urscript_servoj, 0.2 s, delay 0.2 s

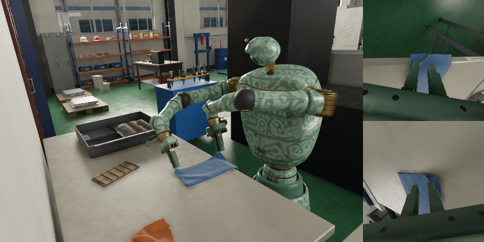R joints 95 30 -90 71 -85 72 12, 621 -82 42, 0 60 -80, -1 -80 -60, 18. L joints 114 -24 -109 84 143 -120 147, 366 -80 44, 12 47 -88, -5 88 46, 18. Torso joints 212. Base. Camera 1065 752 570, -48 -82 -32, -85 52 -7
servoj([1.6613, 0.5292, -1.5705, 1.2466, -1.4765, 1.2528, 0.2157]) # right
rq_move(213) # right
servoj([1.9842, -0.4119, -1.9003, 1.4747, 2.4918, -2.0998, 2.5578]) # left
rq_move(213) # left
set_torso([0.212])
set_base([0.000, 0.000, 0.0000])

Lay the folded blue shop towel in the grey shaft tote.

servoj([1.7810, 0.5349, -1.6303, 1.3083, -1.5521, 1.3268, 0.4096]) # right
servoj([2.0034, -0.3271, -1.7719, 1.5875, 2.4402, -2.1116, 2.5108]) # left
